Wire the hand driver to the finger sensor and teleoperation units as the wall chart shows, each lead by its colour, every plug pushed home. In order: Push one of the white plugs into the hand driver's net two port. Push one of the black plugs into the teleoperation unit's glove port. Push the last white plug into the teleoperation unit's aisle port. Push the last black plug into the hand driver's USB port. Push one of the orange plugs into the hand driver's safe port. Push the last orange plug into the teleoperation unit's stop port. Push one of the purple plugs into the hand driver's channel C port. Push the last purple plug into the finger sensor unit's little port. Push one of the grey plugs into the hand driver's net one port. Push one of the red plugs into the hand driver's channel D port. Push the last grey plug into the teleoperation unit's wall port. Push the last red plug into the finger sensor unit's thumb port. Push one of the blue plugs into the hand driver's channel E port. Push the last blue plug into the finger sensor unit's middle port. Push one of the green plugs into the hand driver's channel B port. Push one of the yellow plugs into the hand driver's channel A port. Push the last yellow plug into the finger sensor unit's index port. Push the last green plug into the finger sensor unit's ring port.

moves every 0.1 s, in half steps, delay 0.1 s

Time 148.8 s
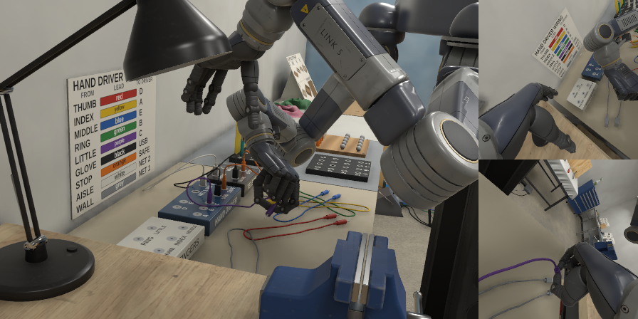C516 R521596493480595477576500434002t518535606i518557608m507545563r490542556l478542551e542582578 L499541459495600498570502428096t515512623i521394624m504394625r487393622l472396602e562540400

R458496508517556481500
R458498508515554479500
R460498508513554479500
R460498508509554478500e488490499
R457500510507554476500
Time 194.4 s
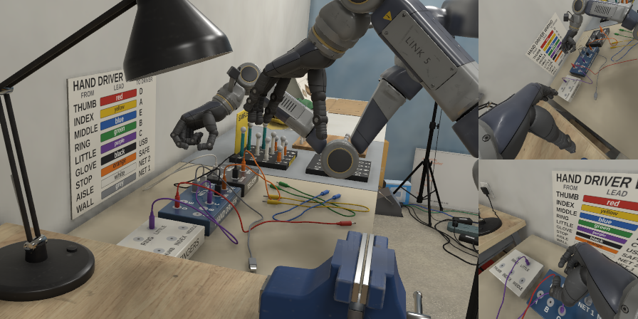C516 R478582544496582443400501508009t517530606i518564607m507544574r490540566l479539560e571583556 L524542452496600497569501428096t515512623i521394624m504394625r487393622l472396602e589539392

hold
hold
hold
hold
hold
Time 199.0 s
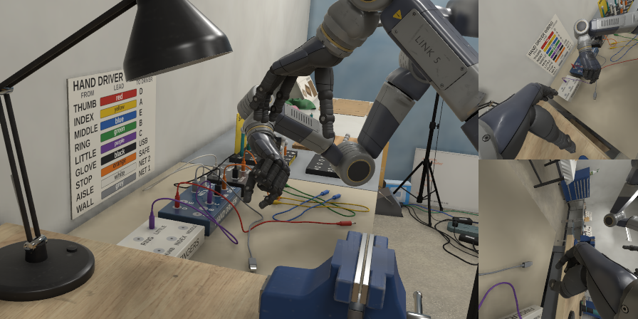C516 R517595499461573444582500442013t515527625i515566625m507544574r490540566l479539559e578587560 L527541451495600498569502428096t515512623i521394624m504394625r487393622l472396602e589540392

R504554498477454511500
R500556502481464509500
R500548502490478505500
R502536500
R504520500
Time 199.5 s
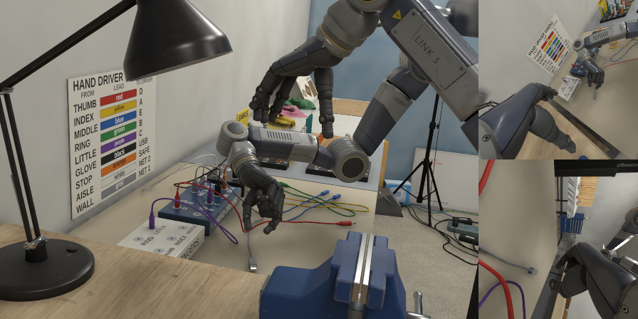C516 R518609498478560423596500473013t515527625i515566625m507544574r490540566l479539559e574585560 L527541451495600498569502428096t515512623i521394624m504394625r487393622l472396602e589540392

hold
hold
hold
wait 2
R500498502
hold
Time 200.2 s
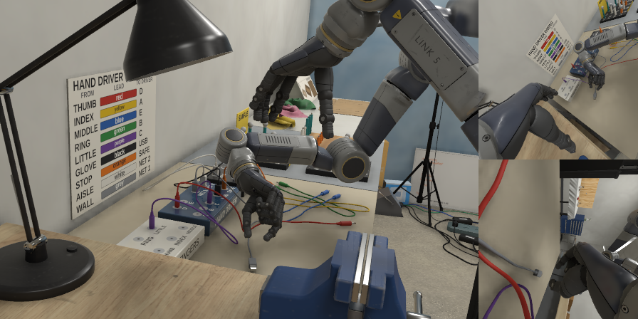C516 R518611498478560423596500473013t515527625i515566625m507544574r490540566l479539559e575586560 L527541451495600498569502428096t515512623i521394624m504394625r487393622l472396602e589540392

hold
hold
R500508496
R497518490500502500500
R497528486
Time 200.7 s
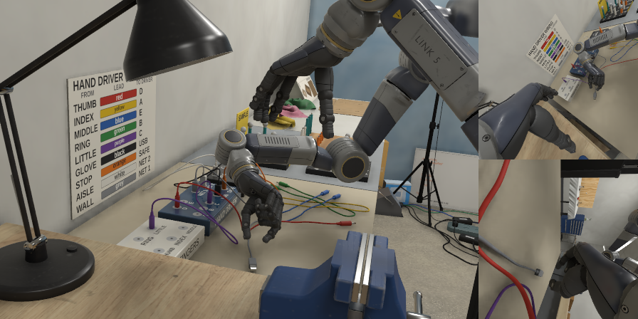C516 R517613497478560423596500472013t515527625i515566625m507544574r490540566l479539559e574585560 L527541451495600498569502428096t515512623i521394624m504394625r487393622l472396602e589540392

R497534484498502500500
R497534486
R499532488500502502500
R500524492
R502514498
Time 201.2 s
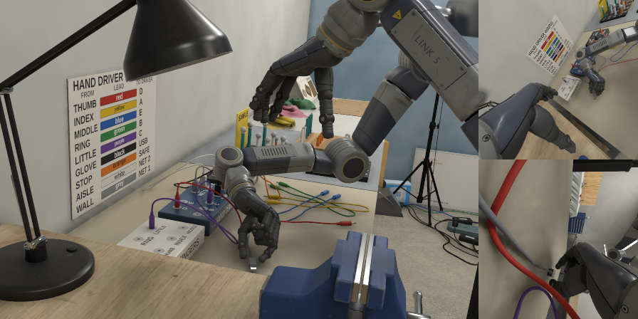C516 R516621493477560423596500471013t515527625i515566625m507544574r490540566l479539559e574585559 L527541451495600498569502428096t515512623i521394624m504394625r487393622l472396602e589539392

R502504500
R502500500
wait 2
Rt500506500i500496500
hold
Rt500506500i500496500
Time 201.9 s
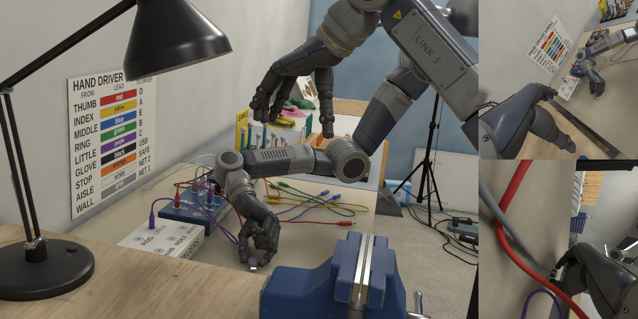C516 R516622492476560423596500471008t515531625i515564625m507544574r490540566l479539559e574585558 L527541451495600498569502428096t515512623i521394624m504394625r487393622l472396602e589540392

Rt500505500i500496500
Rt500501500i500499500
Rt501506498i501494498m500500499r500500499l500500499
Rt501511496i502489496m500500497r500500497l500500497
Rt501514495i502487495l501500497
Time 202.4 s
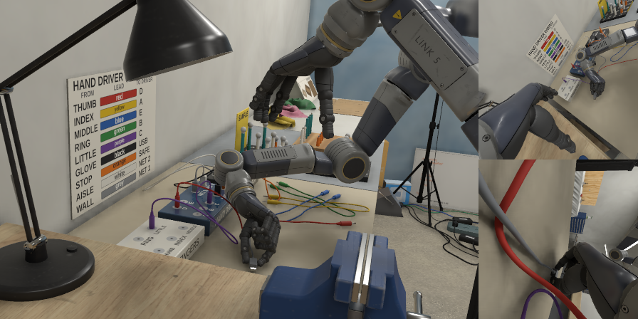C516 R516622492476560423596500471004t515534624i515562625m507544573r490540565l479539558e574585558 L527541451495600498569502428096t515512623i521394624m504394625r487393622l472396602e589540392

Rm500500497r500500497
Ri502487496m500500497r500500497l501501498
Rm500500497l501500498
Rm500500497r500500497l500500498
Rm500500497r500500497l500500498
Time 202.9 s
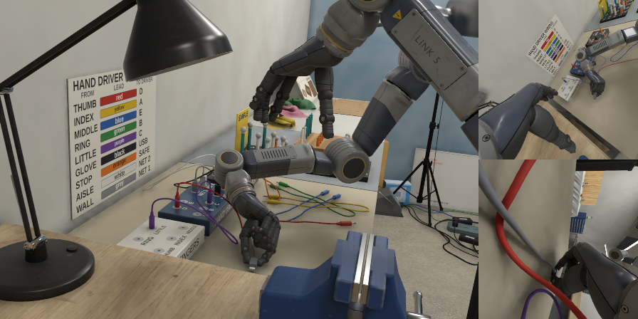C516 R516622492476560423596500471003t515535624i515562625m507544569r491540561l479540555e574585558 L527541451495600498569502428096t515512623i521394624m504394625r487393622l472396602e589540392

R502490502
R502472506m500500497r499501497l500501498
R500444508502504498500
R499410512504508498500m500500497
R503390514508520496500m500501498r500501499l500501499
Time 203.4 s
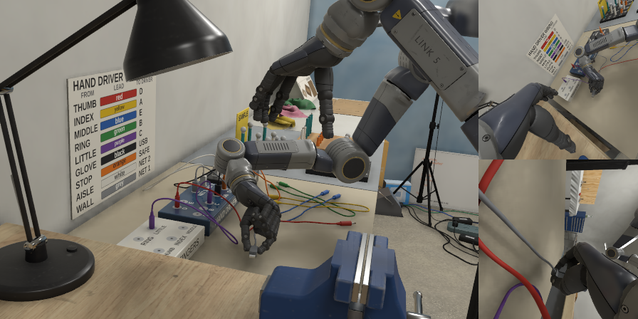C516 R516610494474561425595500468003t515535624i515562625m507544565r490541557l479540552e574585559 L527541451495600498569502428096t515512623i521394624m504394625r487393622l472396602e589540392

R505386514517538491500
R503396522523552487500
R500412540523556485500r500502499
R495438560519556481500
R492464574517556479500
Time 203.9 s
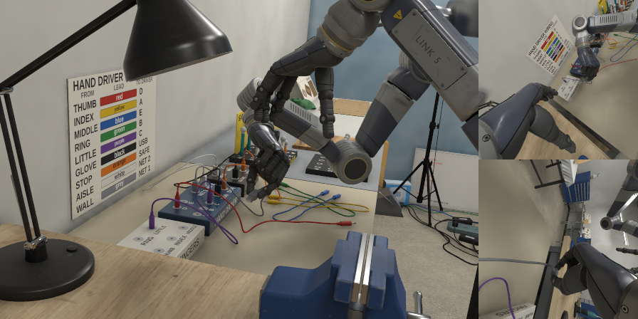C516 R515585505455578456570500429003t515535624i515562625m507545563r490543556l478541551e576586560 L527541450495600498569502428096t515512623i521394624m504394625r487393622l472396602e589540392

R490484578517556477500
R490494578515554475500
R490496578511554475500
R490496578509556474500
R488496575505556474500
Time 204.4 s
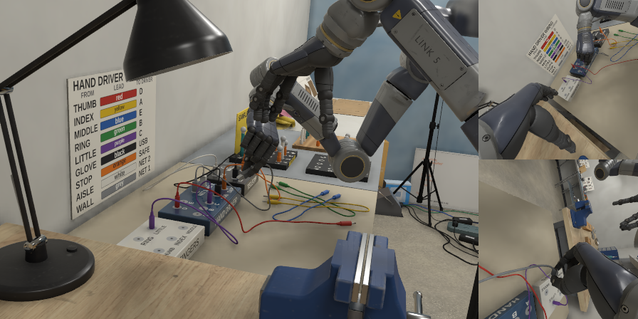C516 R512584525460591487529500404003t515535624i515562625m507545563r490543556l478541551e577586563 L527541451495600498569502428096t515512623i521394624m504394625r487393622l472396602e589540392

R488498575504554472500
R488498575502554472500
R488498575498556472500
R488498575495556474500
R488498577493554476500
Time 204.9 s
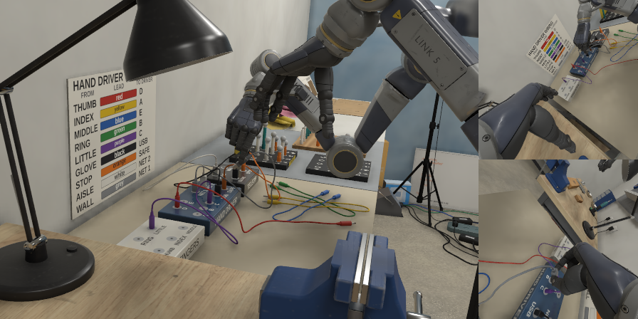C516 R508584549487599504470500404003t515535624i515562625m507545563r490543556l478541551e574584567 L527541451495600498569502428096t515512623i521394624m504394625r487393622l472396602e589540392

R488498577489554475500
R488498579485554477500
R490500582483554479500
R490500582483556479500
R490498582481556481500
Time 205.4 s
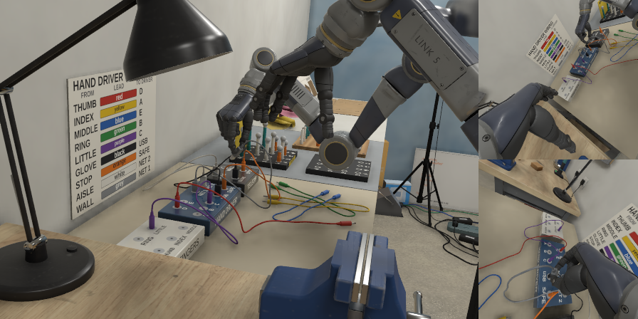C516 R506584569507599492430499429003t515535624i515562625m507545563r490543556l478541551e572582571 L527541451495600498569502428096t515512623i521394624m504394625r487393622l472396602e589540392

R489500586479554485500
R491500588477554489500
R493500590476554491500
R493500592474556493500
R493500596474556495500
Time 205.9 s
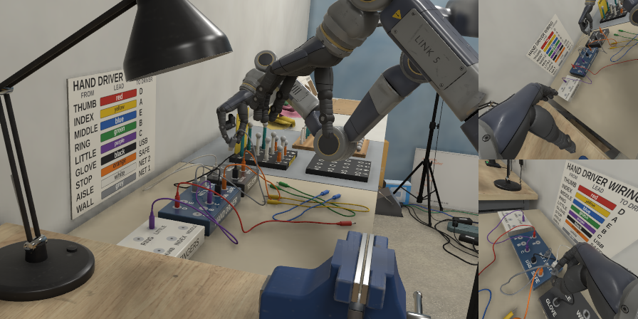C516 R502584594507592462402500480003t515535624i515562625m507545563r490543556l478541551e570579579 L527541451495600498569502428096t515512623i521394624m504394625r487393622l472396602e589540392

R493500600474554499500
R492502604474554501500
R492518604478548503500
R493546598484536503500
R494568574492522504500
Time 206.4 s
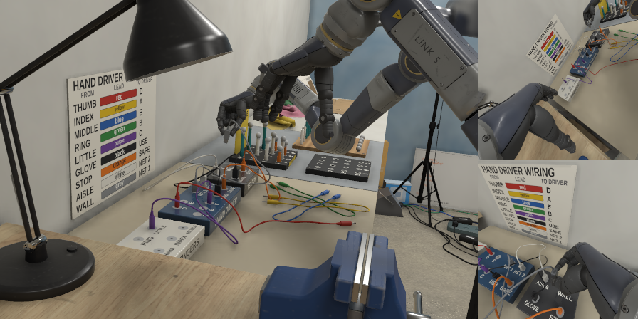C516 R498588622485581443403501526003t515535624i515562625m507545563r490543556l478541551e570576587 L527541451495600498569502428096t515512623i521394624m504394625r487393622l472396602e589540392

R498582536
R501574510
R502552498
R502526498
hold
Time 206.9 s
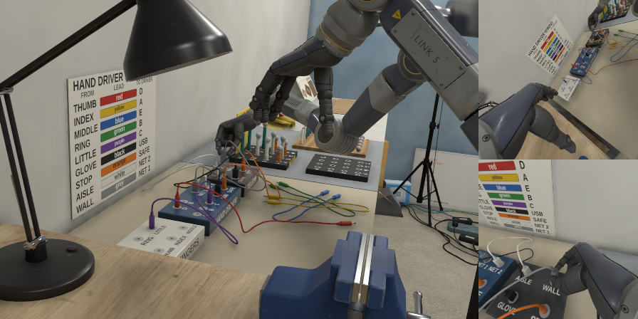C516 R498604627483580442404500529003t515535624i515562625m507545563r490543556l478541551e573577587 L527541451495600498569502428096t515512623i521394624m504394625r487393622l472396602e589540392

R502500498t500511497i502486495
hold
hold
hold
hold
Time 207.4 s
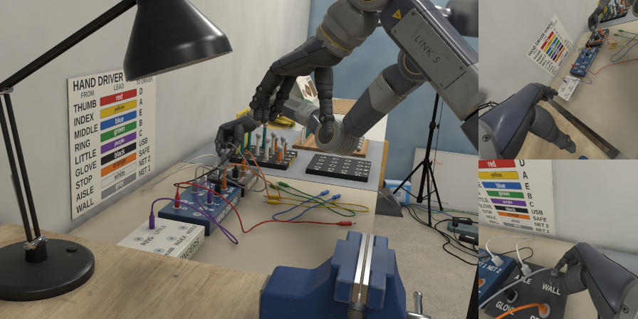C516 R498605627482580443404500529004t514535624i516561625m507545563r490543556l478541551e573577587 L527541451495600498569502428096t515512623i521394624m504394625r487393622l472396602e589540392

R504498498
hold
R502498498
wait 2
R502498498493502488500
R502498498485504475500
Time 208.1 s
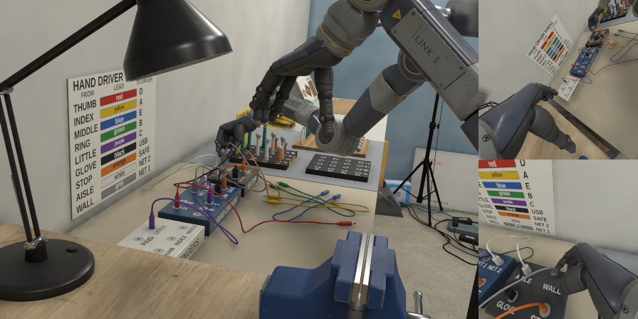C516 R498605627483580442405502530004t514535624i516561625m507545563r490543556l478541551e572577587 L527541451495600498569502428096t515512623i521394624m504394625r487393622l472396602e589540392

R500502500487504477500
R500506498491502485500
R502506498t502512496i502487496
R502506498498500498500
R502504500
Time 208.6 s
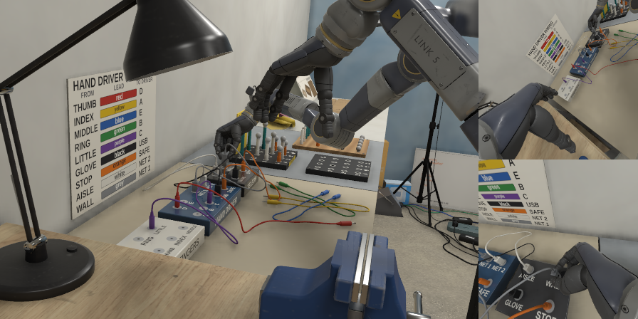C516 R498606626494576435407518531004t515535624i515561625m507545563r490543556l478541551e570573591 L527541451495600498569502428096t515512623i521394624m504394625r487393622l472396602e589540392

R502504500
R502504500
R502504498
hold
hold
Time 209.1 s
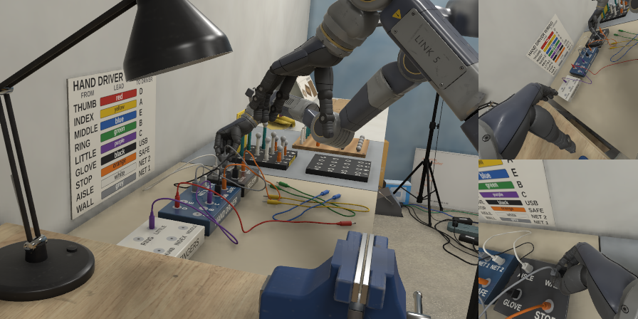C516 R498608626494576435407519531003t516535624i515561625m507545563r490543556l478541551e570573591 L527541451495600498569502428096t515512623i521394624m504394625r487393622l472396602e589539392

Rt501515495i503484494
R504502498t502524490i505475489
R504506498t502526489i505473488
R504512498i505473488
R504518498
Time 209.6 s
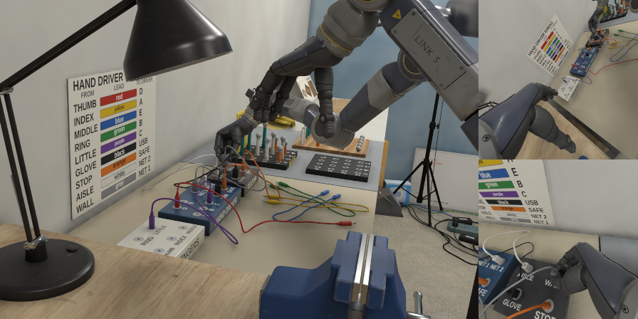C516 R498608626494576435407518531003t515535624i516561625m507545563r490543556l478541551e570573591 L527541451495600498569502428096t515512623i521394624m504394625r487393622l472396602e589540392

R504518498t503526489
R504520496
R506524494
R504524494
R502522496
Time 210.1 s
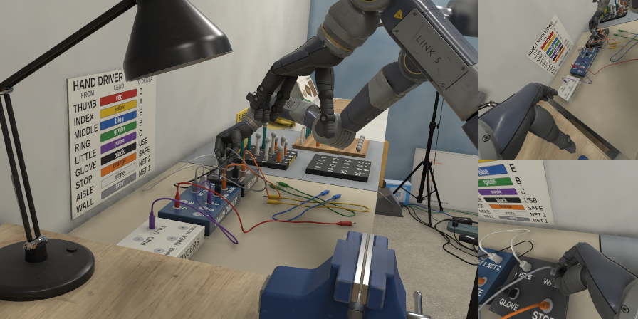C516 R498611627493576435407517531003t517535624i517560625m507545563r490543556l478541551e571574591 L527541451495600498569502428096t515512623i521394624m504394625r487393622l472396602e589540392

R502522494
R504522494t502528487
hold
hold
hold
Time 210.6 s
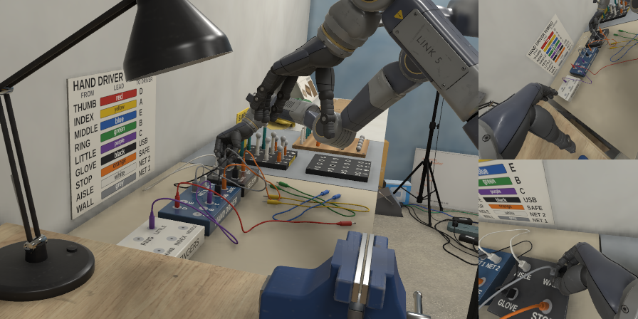C516 R498611627492576435407517531003t517534624i517559624m507545563r490543556l478541551e571573591 L527541451495600498569502428096t515512623i521394624m504394625r487393622l472396602e589540392

R506524492
R506526492
hold
R504528492
hold
hold
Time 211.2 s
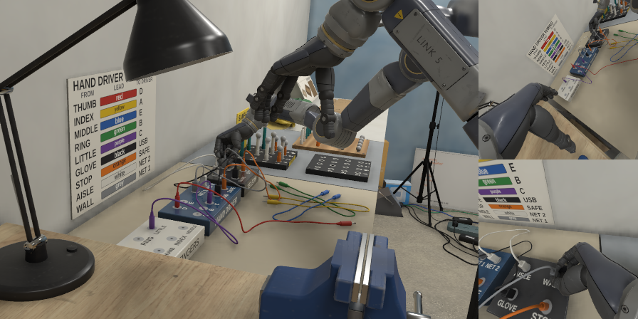C516 R498611627492576436406517531003t517534624i517559624m507545563r490543556l478541551e571574591 L527541450495600498569502428096t515512623i521394624m504394625r487393622l472396602e589540392

R504514494
R504502496
R504498496
R504496498
R504496498
hold
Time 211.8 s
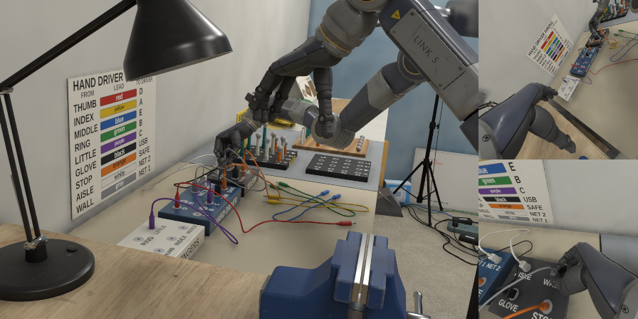C516 R498611627494576435407518531003t516534624i517559624m507545563r490543556l478541551e571574591 L526541451495600498569502428096t515512623i521394624m504394625r487393622l472396602e589540392

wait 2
Rt502515495i502487495
Rt501500500i500499500
Rt500498500i500501500
Rt500497500i500502500
Rt500497500i500503500
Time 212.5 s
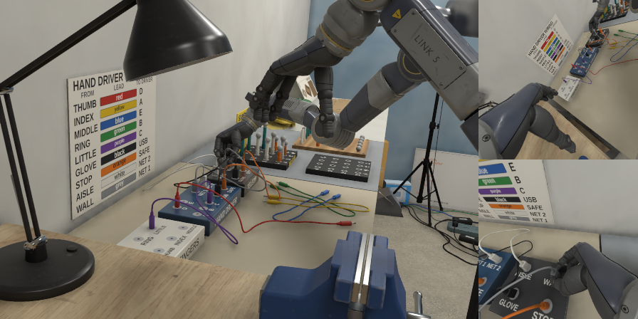C516 R498611627494576435407519531006t515533624i517562625m507545563r490543556l478541551e571574591 L527541451495600498569502428096t515512623i521394624m504394625r487393622l472396602e589539392

hold
Rt500498500
Rt500497500m500500502r500499501l500499501
R502488506i499500500m500499505r500500503l500499504
R503470520i499501500m499500506r500499505l500499503
R504436528m499500506r500497505l501499506
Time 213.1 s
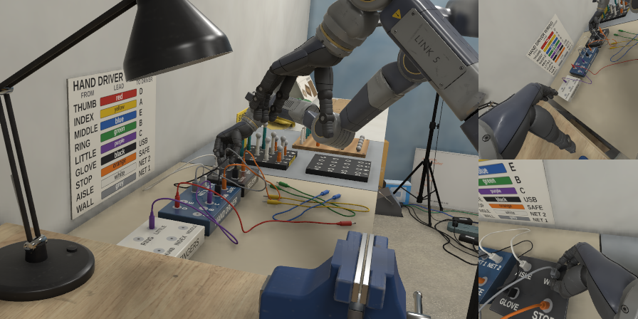C516 R498610627494576435407519531011t515528624i517564625m507545565r490543557l478541552e570573591 L527541451495600498569502428096t515512623i521394624m504394625r487393622l472396602e589539392

R507400526i499501500m499501504r500498505
R515384515i499501500m500500502r500499504l501499504
R530392496m500500502r500500503l500500502
R537422482r500500502l500500501
R535460480m500500502r500500502
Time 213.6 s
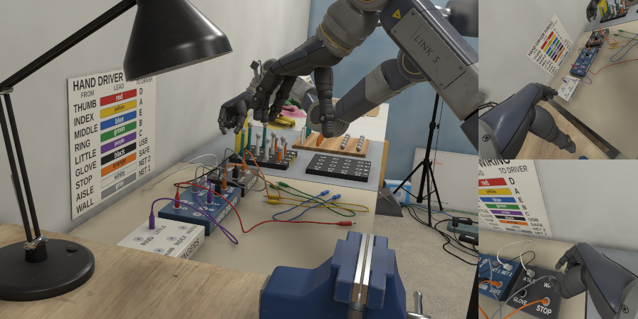C516 R503583631493576436407518531013t515528624i515566625m506544572r490540565l479539559e567567596 L527541451495600498569502428096t515512623i521394624m504394625r487393622l472396602e589539392

R527486485
hold
R504500498m500499501
hold
R502498498
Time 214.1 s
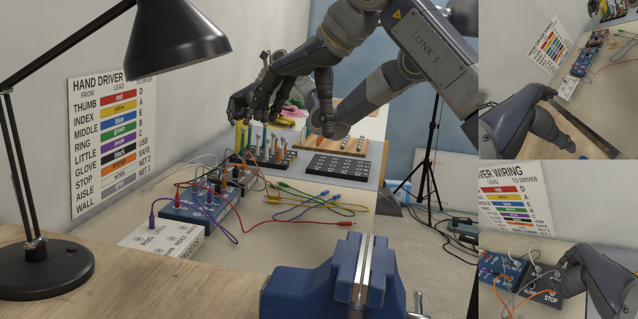C516 R507580629494576435407519531012t515528624i515566625m506543574r490540566l479539559e568569595 L527541451495600498569502428096t515512623i521394624m504394625r487393622l472396602e589539392

Rm500500501 B496502500
B485507500
B473513500
B468516501
B473514501
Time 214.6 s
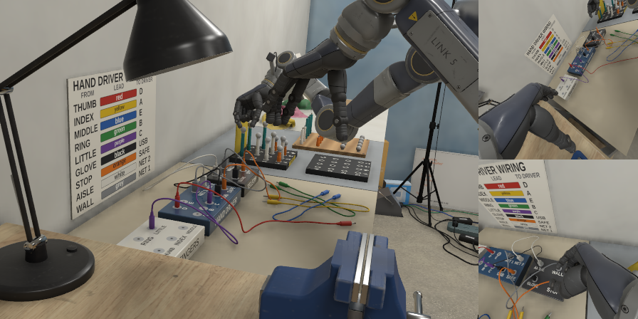C516 R515581627494576435407519531012t515528624i515566625m506543574r490540566l479539559e575569593 L534541449496600497569501428096t515512623i521394624m504394625r487393622l472396602e596540390

B485508500
hold
hold
hold
hold
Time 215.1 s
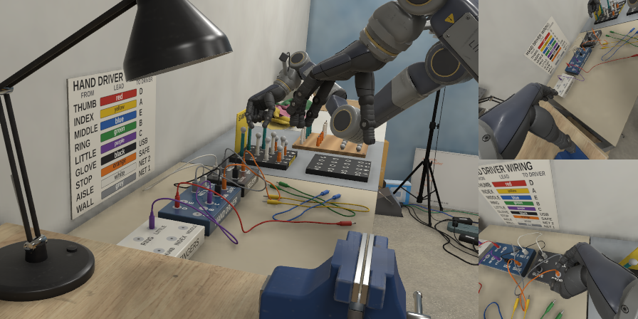C516 R520581624494576435407519531012t515528624i515566625m506543574r490540566l479539559e582569590 L539542446496600498569501428096t515512623i521394624m504394625r487393622l472396602e603540387

hold
hold
hold
hold
hold
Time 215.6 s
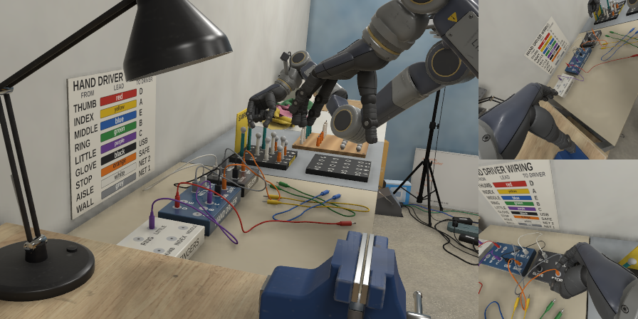C516 R521580624494576435407519531012t515528624i515566625m506543574r490540566l479539559e582569590 L541541446495600498569502428096t515512623i521394624m504394625r487393622l472396602e604540387

hold
Rt500497501i500504501
Rt499486502i499516502
Rt499473502i499529501
Rt500467499i500531498
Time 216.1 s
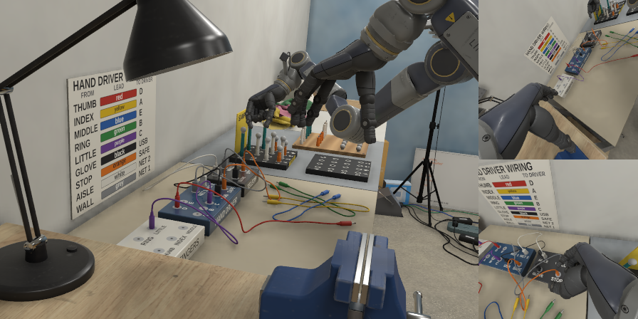C516 R521580624494576435407519531033t514515626i514582627m506543575r490540566l479539559e582569590 L541541446495600498569502428096t515512623i521394624m504394625r487393622l472396602e604540387

Rt501473497i501523496
Ri501512497
hold
hold
R515500479508506496500t500502501i500498501
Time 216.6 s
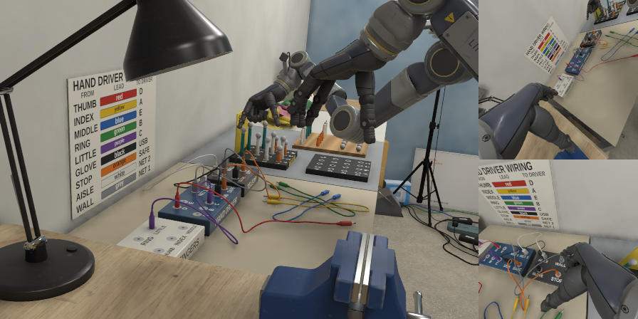C516 R521580624494576435407519531072t515488623i515606624m506543575r490540566l479539559e582569590 L541541446495600498569502428096t515512623i521394624m504394625r487393622l472396602e604540387

R530502458516512493500t500511501i500489502
R544504436525516489500t500511501i500489502
R552506421533520486500t500513501i500488500
R557508411537524480500i500489492
R559508407541528476500t500504499i500489489
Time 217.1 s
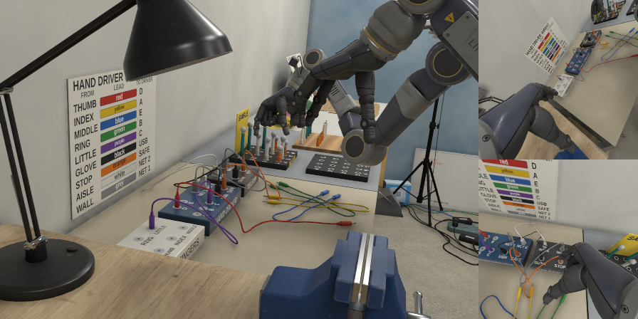C516 R531582609494589455415518549051t515502627i515592625m506543575r490540566l479539559e589581576 L541541446495600498569502428096t515512623i521394624m504394625r487393622l472396602e603539387

R559508405544530472500t500500497i501488483
R557510405544530468500t500504493i501490488
R546508422538524472500t500509486i501490493e525516449
R531504450525516479500t500511484i501491499e499504436
R520504467515510485500t500511487i501490500e492498433
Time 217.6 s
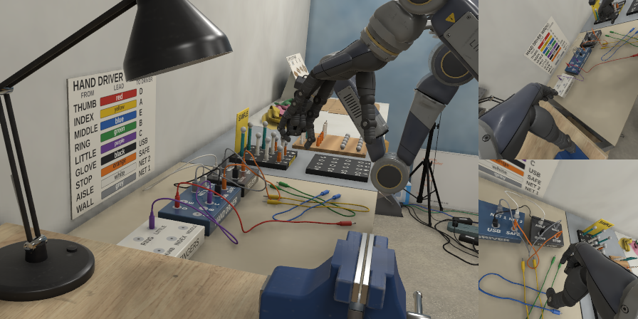C516 R546585587509599492434512575032t516511616i517573607m506543575r490540566l479539559e603592559 L541541446495600498569502428096t515512623i521394624m504394625r487393622l472396602e603539387

R517506473511508487500t501510494i501495500e495496444
R517504475511508487500t501510498i500496500e499496452
R517504475511508487500t501510499i500498500e502496454
R517504473513510487500t500503500i500499500e506496454
R522506463517512483500t500501499i501493498m500500498r500500498l500500499e509494440
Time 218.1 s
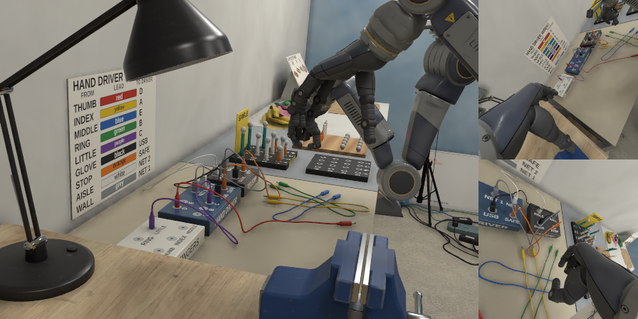C516 R552586580521598502443511581013t517527606i517565608m506543575r490540566l479539559e603591544 L541541446495600498569502428096t515512623i521394624m504394625r487393622l472396602e603539387

R529506453519514477500t501501500i500499500m500500499r499500500l500500501e514488427
R531508448519516475500t501503500m500500501e520484423
R537512440522518469500t500503500i500499500m500500501l501500500e529476415
R544516428524520463500t500507497i501493497m500500498r500500497l501500497e535464400
R548528418524520457500t500501500i500501500m500501500r501500500l501500500e542454396
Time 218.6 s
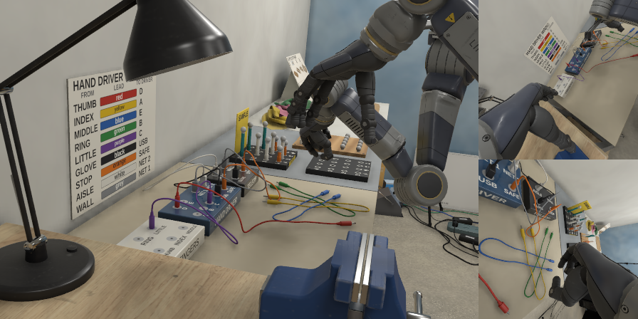C516 R561588566545588515458506591009t517529606i518562607m506543574r489540566l479539560e609588524 L541541446495600498569502428096t515512623i521394624m504394625r487393622l472396602e603539387

R551552417525522453500m500500501l500500501e541448404
R544576432520520455500i499505502r500500502e528446421
R526596459514514467500e503454444
R511592483507510480500e486464465
R504564496e483474479
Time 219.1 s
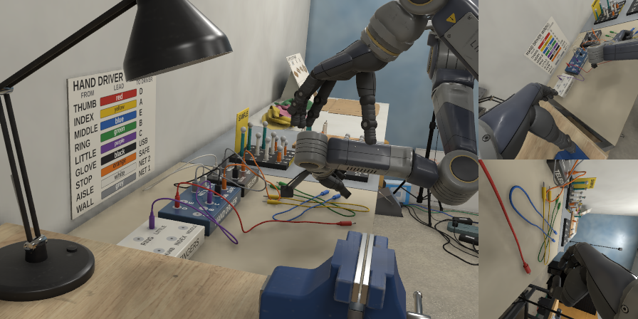C516 R573608549577561519476499597009t517530606i518564608m506543575r490540566l479539560e617574500 L541541445495600498569502428096t515512623i521394624m504394625r487393622l472396602e603539387

R502536500498502498500e489484487
Re494494494
hold
hold
R500500502
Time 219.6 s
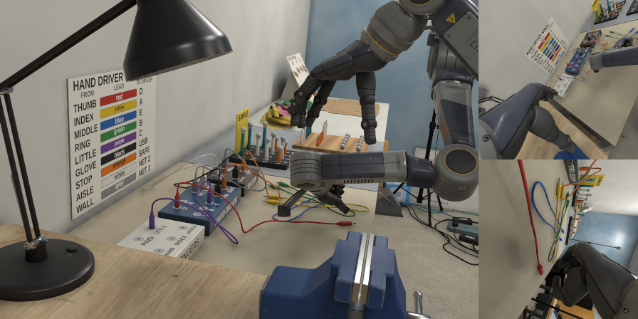C516 R573613549578560518477500597009t517530606i518564608m506543575r490540566l479539560e615572499 L541541445495600498569502428096t515512623i521394624m504394625r487393622l472396602e603540387

R502504504
R508512504e502496498
R514522505500502502500e502492492
R518532507500504502500e499488490
R518536507e495488490
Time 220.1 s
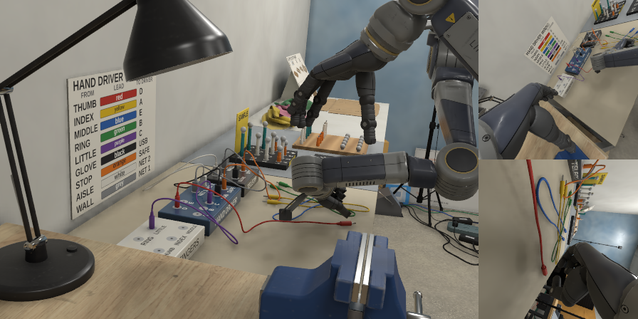C516 R575617549578561517478500598009t517530606i518564608m506543575r490540566l479539560e616571498 L541541445495600498569502428096t515512623i521394624m504394625r487393622l472396602e603539387

R514536507e496492494
R512530505e498500500
R508520504
R504512502
hold
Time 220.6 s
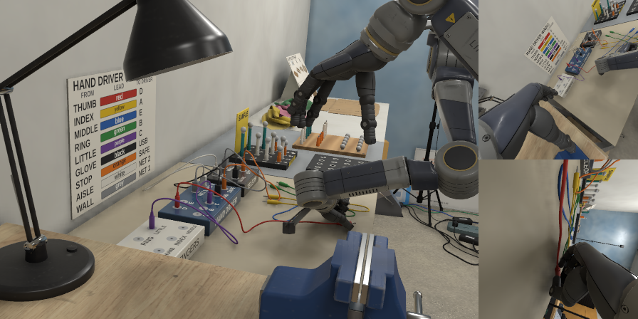C516 R577625550578561517479500598009t517530606i518564608m506543575r490540566l479539560e616570497 L541541445495600498569502428096t515512623i521394624m504394625r487393622l472396602e603539387

hold
Rt501503500i501497500
Rt501504500i501495500
hold
Rt500503500i500495500
Ri500495500
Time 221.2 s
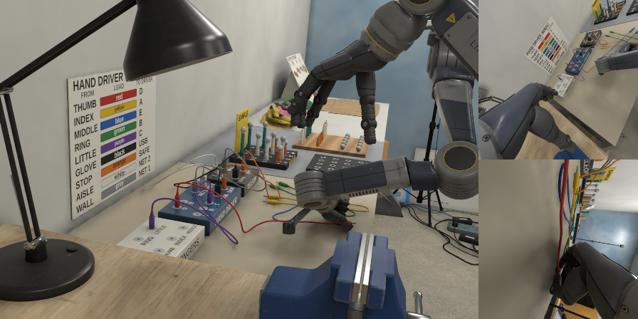C516 R577625550578561517479500598004t517534606i518561608m506543575r490540566l479539560e616570497 L541541445495600498569502428096t515512623i521394624m504394625r487393622l472396602e603539387

Ri500495500
Rt500497500i500499499
R504500500t501502499i501496498m500500499r500500499l500500499
R502486500t501506497i501493496m500500497r500500497l500500497
R498464500t501510495i502490495l501500497
